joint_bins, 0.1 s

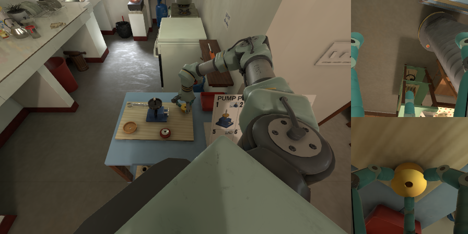R joints 86 61 -123 85 -106 62 -140, 459 -462 30, 0 0 -100, 84 -54 0, 50, tips 0 -34 138, 28 16 137, -29 16 137. L joints 126 46 -101 109 -102 120 -68, 420 230 428, 0 0 -100, 0 -100 0, 142, tips 0 82 147, 71 -41 147, -71 -41 147. Torso joints 498. Base. Head -41 53. Camera 82 -50 665, 45 -40 -80, -66 -75 0

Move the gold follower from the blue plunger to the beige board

130 129 128 130 127 130 128 98 128 127 129 129 129 130 127 129 130 128 128 128 128 128 128 128 255 128 128 128 128 128 128 128 128 128 128 128 128 128 128 128
